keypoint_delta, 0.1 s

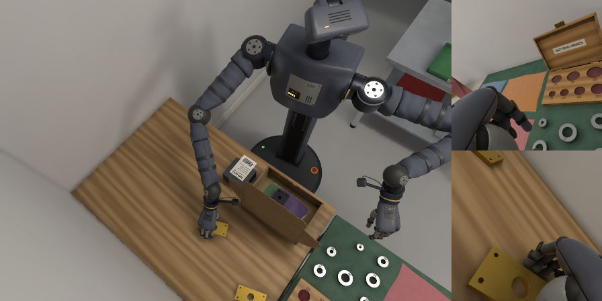R -123 1370 298, 0 100 0, -26 0 -97, 73, tips 15 3 124, 21 91 126, 4 90 125, -12 91 121, -27 91 108. L 450 1084 216, -10 98 -17, 8 18 98, 13, tips 15 -27 124, 15 -67 126, 6 -43 74, -10 -40 66, -22 -39 59. Base. Camera 1386, -4 89 44, 100 5 0

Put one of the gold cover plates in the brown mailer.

R501499499498501496501501506t500504500i500497500m500496500r500496500l500495501 L500500500t500500500i499501500m500500500r500500500l500500500 B500500500
